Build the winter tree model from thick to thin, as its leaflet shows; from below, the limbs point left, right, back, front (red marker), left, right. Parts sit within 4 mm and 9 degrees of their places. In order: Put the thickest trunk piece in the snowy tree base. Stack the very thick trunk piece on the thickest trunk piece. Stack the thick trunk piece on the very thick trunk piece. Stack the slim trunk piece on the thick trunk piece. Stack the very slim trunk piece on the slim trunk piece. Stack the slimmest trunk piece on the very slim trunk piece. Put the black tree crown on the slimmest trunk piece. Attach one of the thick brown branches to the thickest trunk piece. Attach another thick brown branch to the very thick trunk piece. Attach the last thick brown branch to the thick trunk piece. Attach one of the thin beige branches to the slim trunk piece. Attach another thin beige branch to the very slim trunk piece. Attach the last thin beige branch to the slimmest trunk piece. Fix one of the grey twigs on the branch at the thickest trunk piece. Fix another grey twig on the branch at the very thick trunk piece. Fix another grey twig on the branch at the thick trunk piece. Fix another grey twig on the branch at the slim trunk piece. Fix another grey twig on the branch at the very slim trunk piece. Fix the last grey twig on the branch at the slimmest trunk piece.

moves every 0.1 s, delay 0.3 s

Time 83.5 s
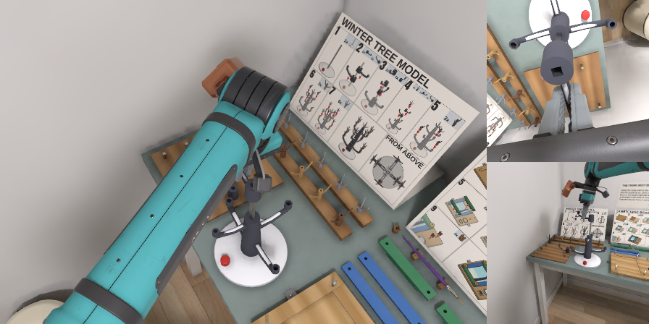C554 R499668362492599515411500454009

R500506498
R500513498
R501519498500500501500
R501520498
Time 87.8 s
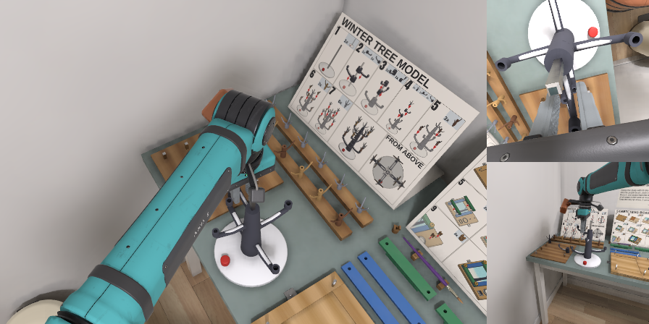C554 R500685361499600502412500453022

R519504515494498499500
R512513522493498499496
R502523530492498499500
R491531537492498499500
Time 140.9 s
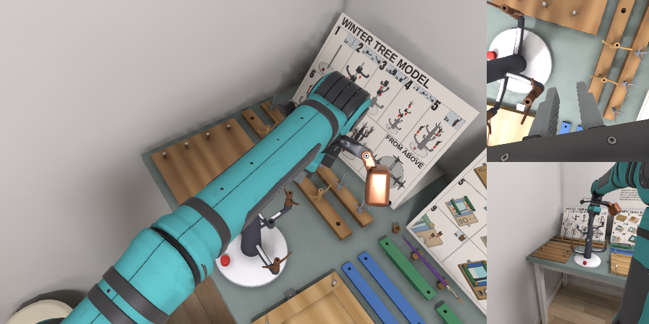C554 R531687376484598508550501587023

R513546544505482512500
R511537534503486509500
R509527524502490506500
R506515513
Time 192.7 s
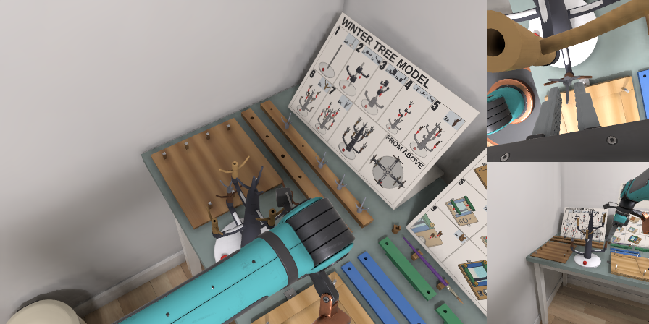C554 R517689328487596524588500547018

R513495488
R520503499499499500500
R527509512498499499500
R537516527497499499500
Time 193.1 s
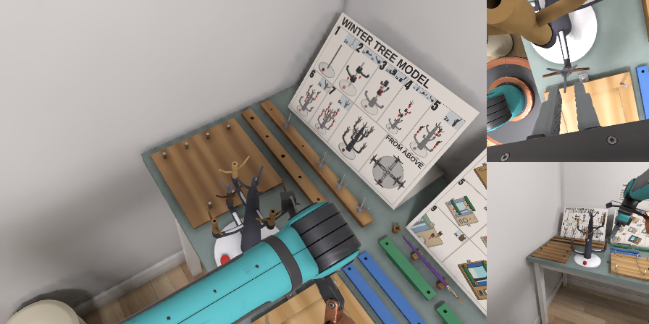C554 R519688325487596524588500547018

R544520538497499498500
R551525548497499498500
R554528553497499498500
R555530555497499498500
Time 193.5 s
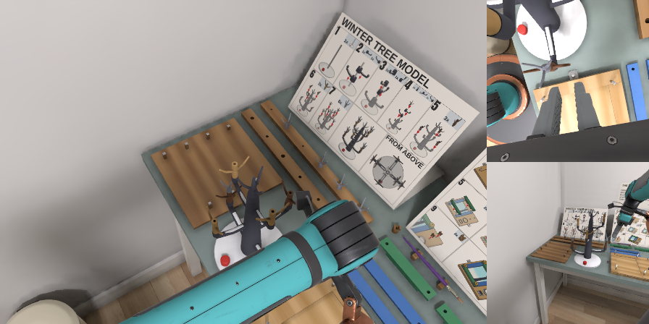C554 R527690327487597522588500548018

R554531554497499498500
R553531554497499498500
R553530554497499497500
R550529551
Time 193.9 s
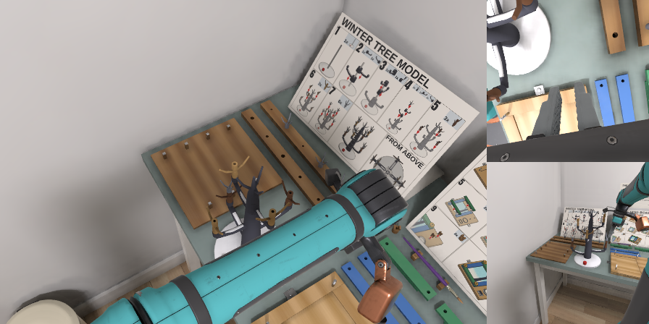C554 R544699343489598518587501549018

R545527547498499497500
R537521536
R528515527499500498500
R516508515
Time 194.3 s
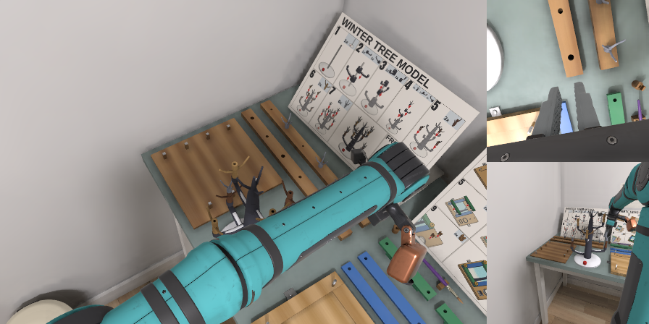C554 R561709361490599514587501550018

R507503507500500499500
hold
hold
hold
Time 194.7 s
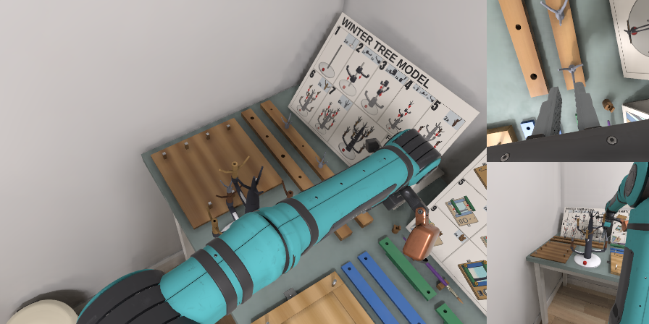C554 R572715371492599512586501551018

R499507502
R499515503500499500500
R498522504
R498522503
R498516501
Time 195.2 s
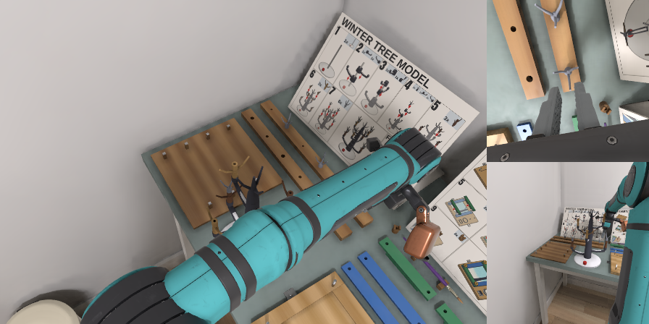C554 R573716372493599512586500551018

hold
hold
R499499499500500499482
hold
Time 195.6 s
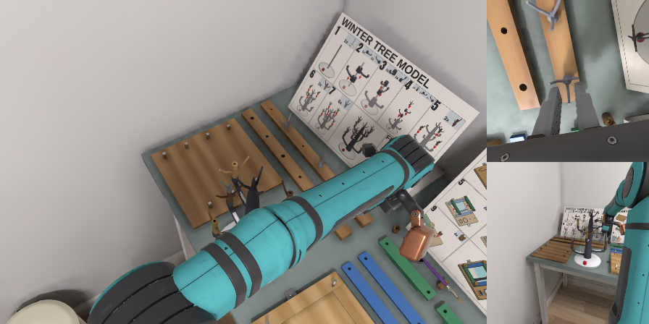C554 R572723373492599512586501551018

hold
R499499499
hold
hold
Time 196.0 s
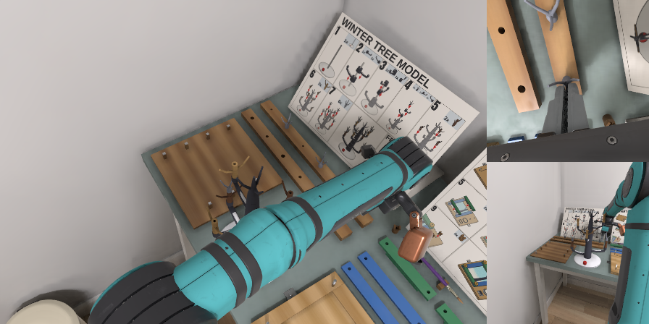C554 R572724373493599512586500551003

R500491499
R500483498
R498475497
R494472497
R484467495
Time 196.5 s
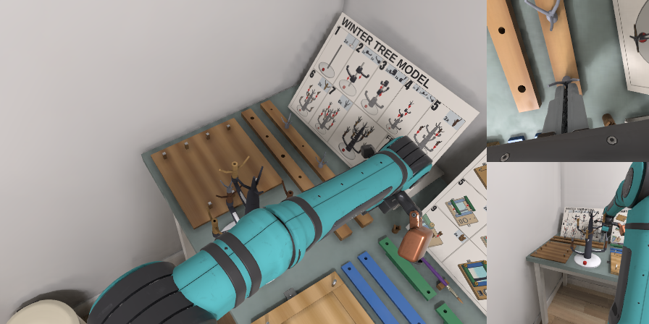C554 R572723373493599512586500551003

R474462493500501500500
R460454488
R449448484
R442446482501501500500
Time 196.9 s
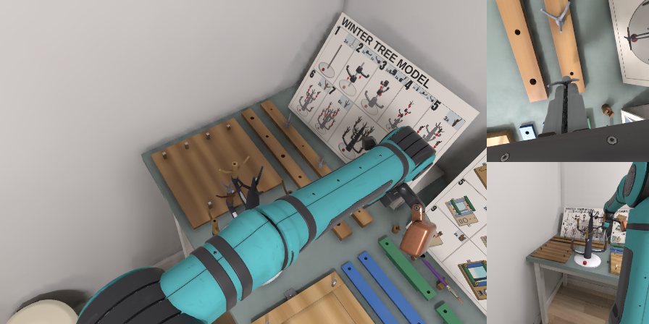C554 R570714372493599512586500551003

R440446482
R440445483500502501500
R440444483
R444447484
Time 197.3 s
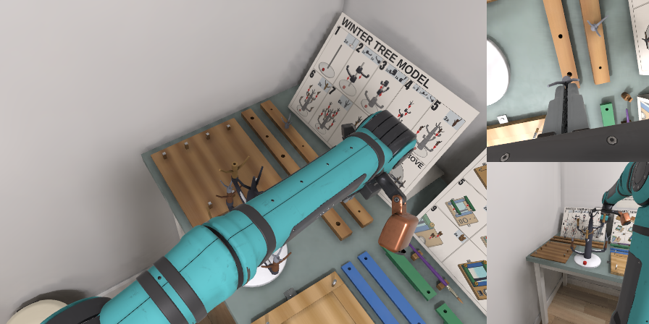C554 R554698368494599512587499550003

R449453486500501501500
R459464489
R470476492
R481491494
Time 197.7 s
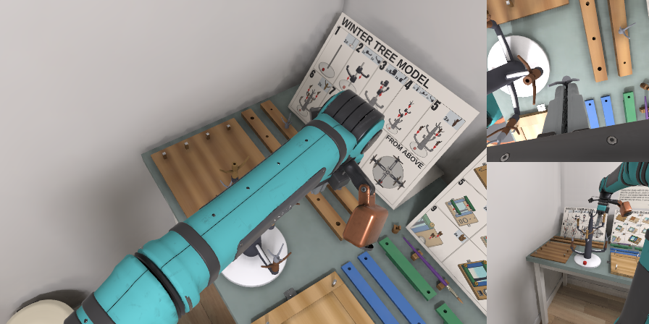C554 R535681363494599512587500549003

R490502496
hold
hold
R499500499
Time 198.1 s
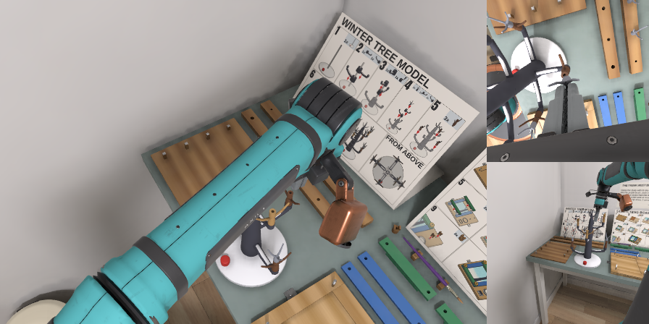C554 R526674360493599512588500548003

hold
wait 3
R499501498
R499503498
R499505498
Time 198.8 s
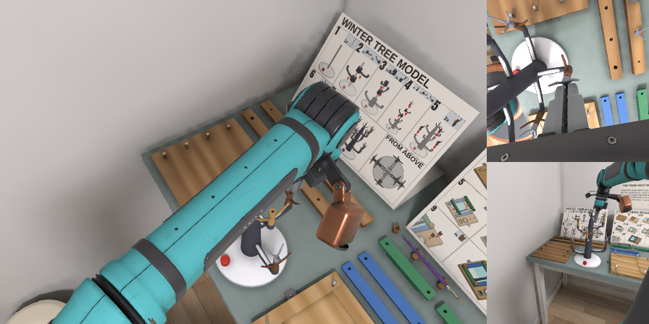C554 R526676360493599512588500548003

R499506499
R499507499500500499500
R499507499
R499506498
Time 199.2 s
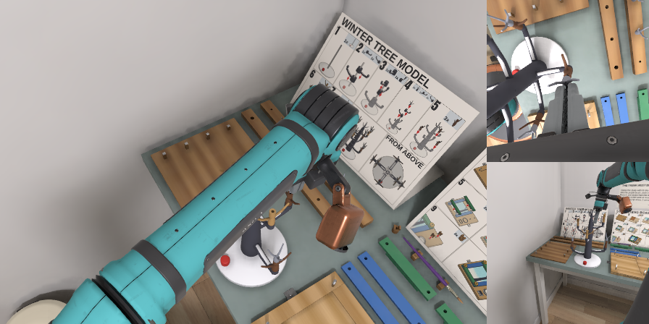C554 R525677360493599512588500548003

R499505498
R499504498
hold
hold
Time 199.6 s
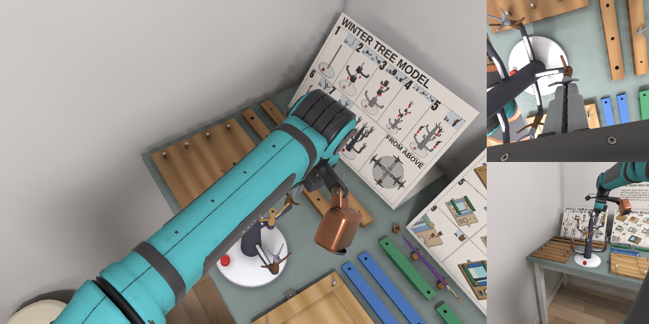C554 R525680360494599512588500548003

hold
R499499499500500500515
hold
hold
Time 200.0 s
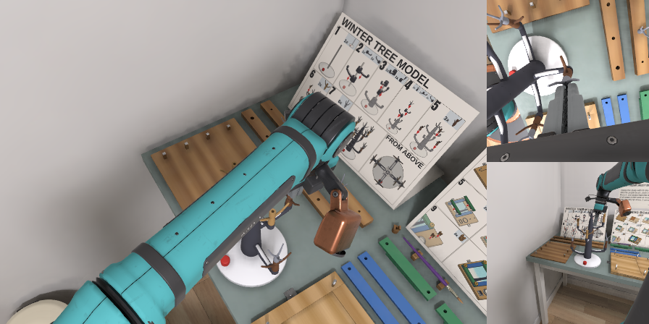C554 R525681360494599512588500548003

hold
R500498499
R500491498
R501482497
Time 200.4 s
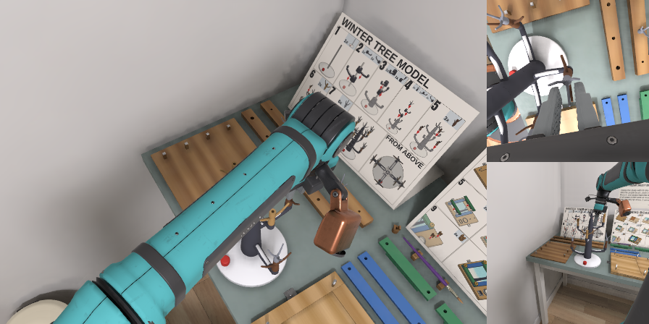C554 R525681360494599512588500548018

R502476497
R503475498
R509480502501500500500
R515487506501500501500
R521498511502499502500
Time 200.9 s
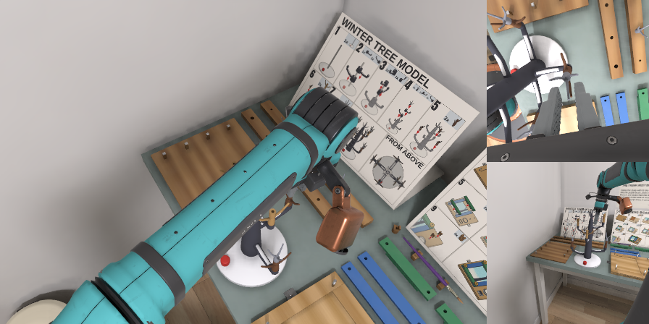C554 R526677359494599512588500548018

R526509515503499502500
R532525520505499503500
R536539525506499503500
R539552530507499504500
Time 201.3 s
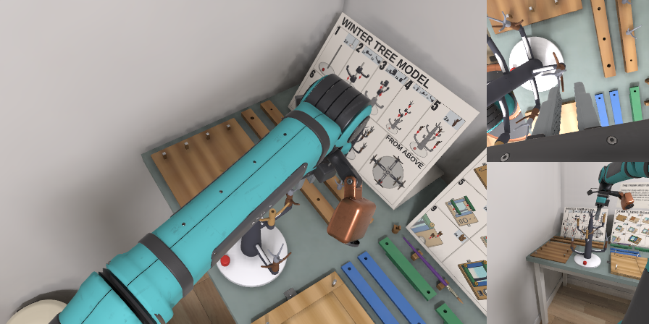C554 R530672361493599513588500548018

R540558533508500504500
R541559533508500504500
R542557532508500504500
R541555531508499504500
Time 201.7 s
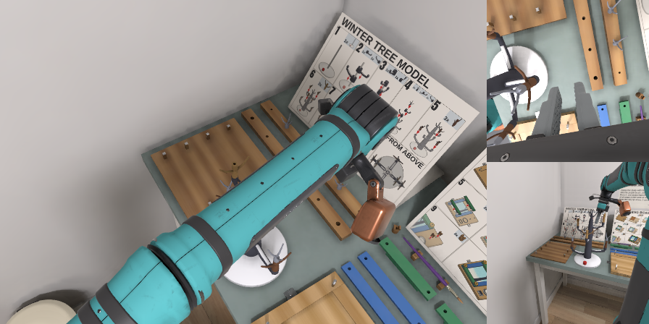C554 R541683369489598518587501550018

R537552529507499503500
R529543524506500503500
R521531517505500502500
R512517510
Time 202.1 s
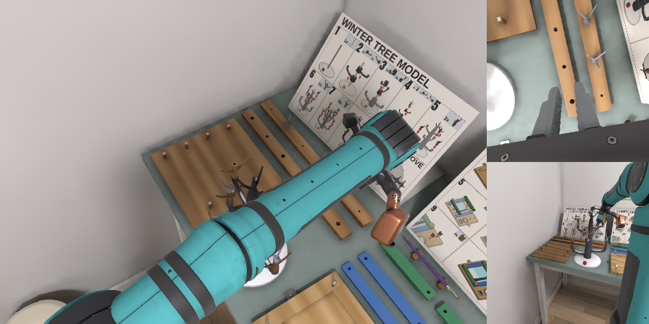C554 R555702380484595527586501550018

R506507504
hold
hold
R499499499
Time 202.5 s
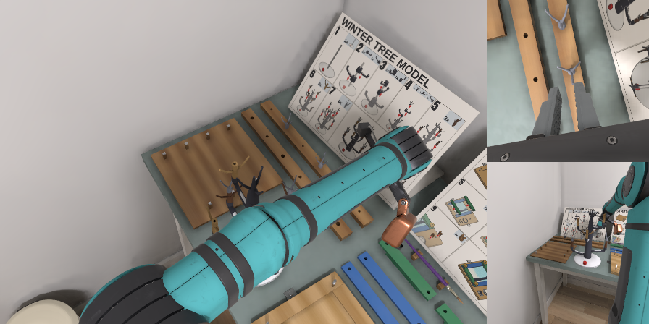C554 R563714386480593532586501551018

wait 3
R498498500
hold
hold
R499498499
hold
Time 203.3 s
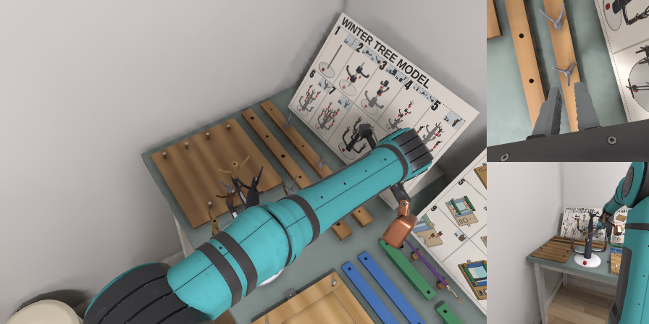C554 R564715387481593532586500551018

hold
R498507502
R497516506500499500500
R496523509
R495523509
R496516505
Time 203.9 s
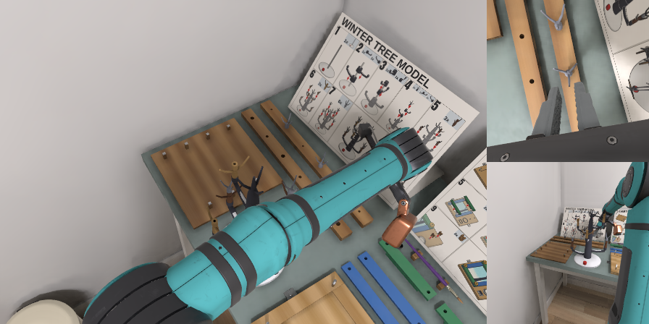C554 R564715387481593532586500551018

hold
hold
R499499499500500500482
hold
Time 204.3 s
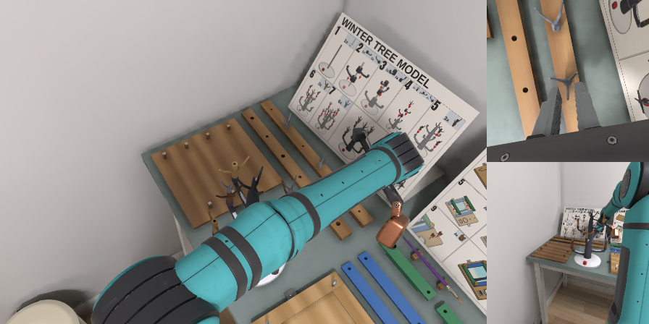C554 R563723390480593532586501552018

hold
hold
hold
hold
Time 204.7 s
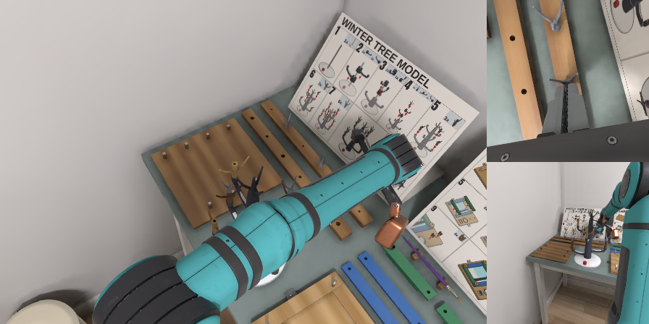C554 R562723390480593532586501551003

R499491500
R498483500
R496470498
R491460496499499500500
R481449491498498501500
R469441486497497501500
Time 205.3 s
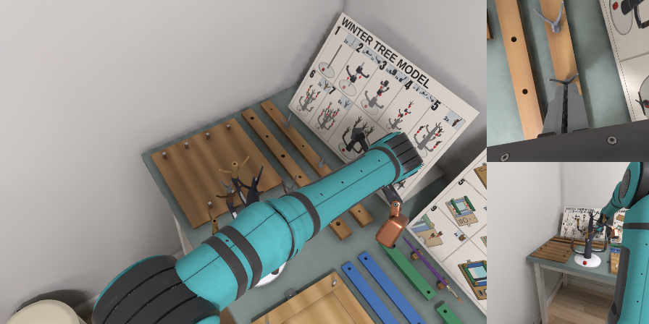C554 R562722390480593532586501551003

R458436482496497501500
R451436478495496502500
R447438475495496502500
R445441472494496502500
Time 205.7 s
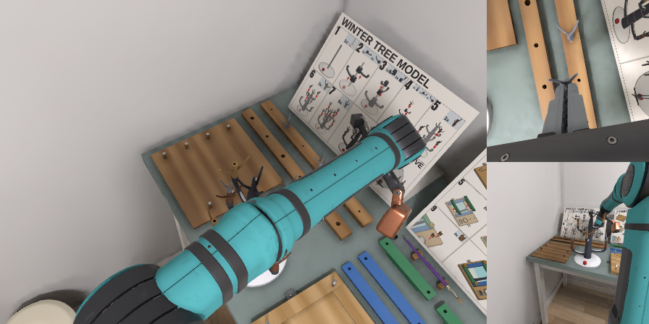C554 R558707388479593530585502553003

R441443471495497501500
R438444472495498501500
R436447471496498501500
R435450471
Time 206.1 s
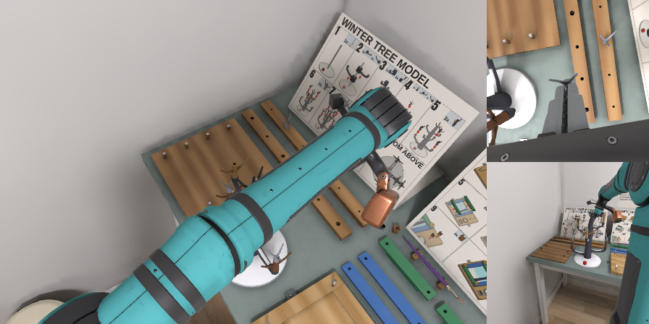C554 R542688381477594524583506556003

R436457470
R437463470500501501500
R438469468502502501500
R440475465504503500500
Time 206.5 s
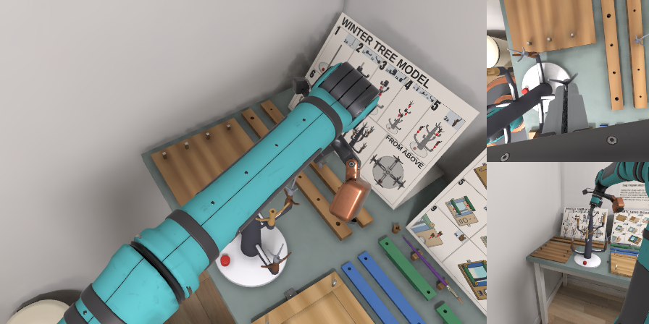C554 R522670372477595519582509557003

R446482462505504500500
R455490460506505500500
R467500457506505499500
R478509455506506498500
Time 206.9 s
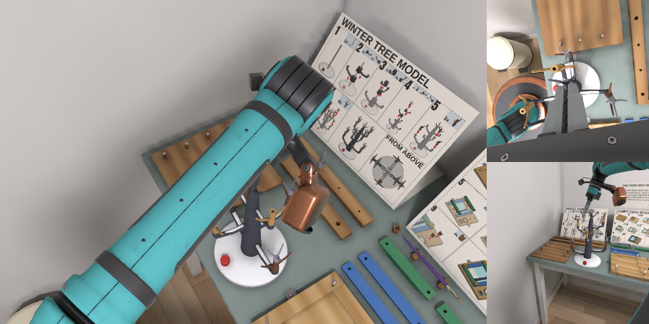C554 R502660363477595521583508555003

R489516457505506498500
R497520463504505498500
R501520475
R501517486501502499500
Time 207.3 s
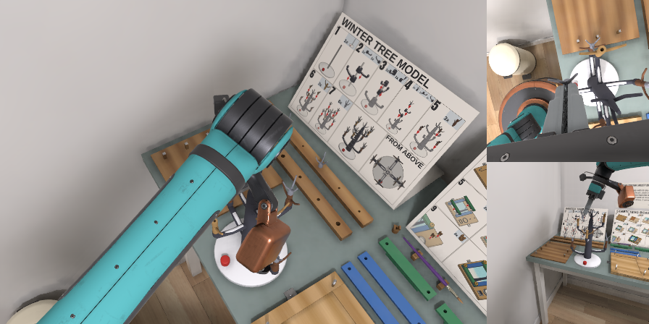C554 R489659349479594528586504551003

R501511494
hold
hold
hold
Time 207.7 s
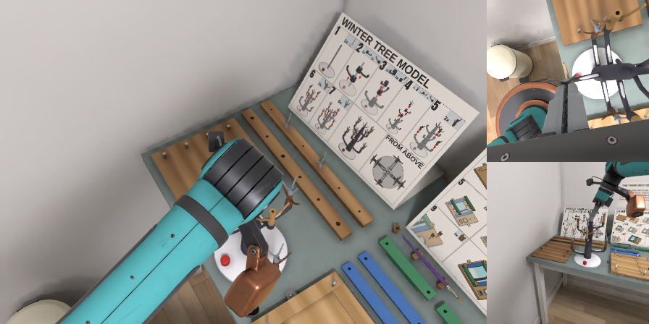C554 R488665340482593533588501547003

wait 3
R501500499
hold
hold
R500500500
R498501501
R497503501500501500500
